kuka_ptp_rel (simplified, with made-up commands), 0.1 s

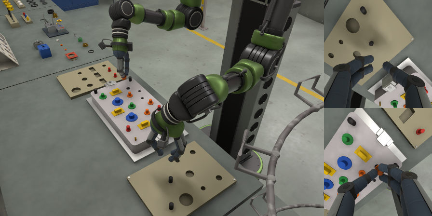R joints -2 -3 115 29 -83 135, 474 -154 110, 0 0 -100, -63 -77 0, 0, tips 0 -9 145, 12 9 147, -12 8 146. L joints 14 11 95 36 -87 119, 558 275 91, 0 -1 -100, 63 -78 0, 18, tips 0 18 145, 12 -17 147, -12 -17 146. Torso joints 692. Base. Camera 849 680 668, -43 -64 -64, -83 56 0

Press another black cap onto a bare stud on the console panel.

R: PTP_REL {A1 -0.69, A2 -0.29, A3 0.30, A4 -0.33, A5 0.30, A6 0.58}
R: GRIP(0.0)
L: PTP_REL {A1 0.61, A2 0.24, A3 -1.37, A4 0.10, A5 0.82, A6 -0.97}
L: GRIP(18.1)
